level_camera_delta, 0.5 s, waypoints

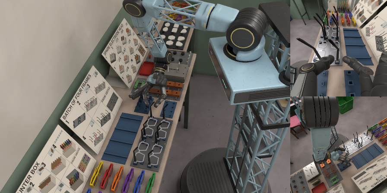R -47 1280 1225, -27 57 -78, -94 -1 33, 25, tips 0 -25 175, 30 124 158, 0 23 178, -30 125 157. Camera 1390, -5 71 71, 100 7 0

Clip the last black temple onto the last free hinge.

R513454553501498500501t500499500i500500500m500501500r500500501
